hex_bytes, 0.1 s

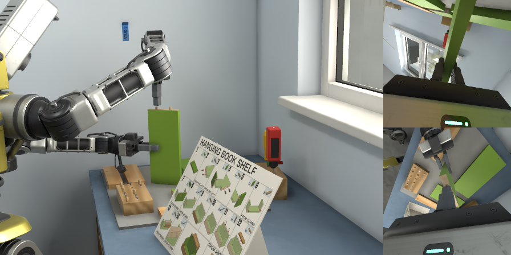R -125 314 1810, 0 100 0, 44 0 90, 0. L -133 473 1814, 95 -1 -31, 31 0 95, 18. Base. Camera 613, -1 22 98, 100 3 0

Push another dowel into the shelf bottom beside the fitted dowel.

7037F27F87E17C0761A2E800800800800800800FFE800800800
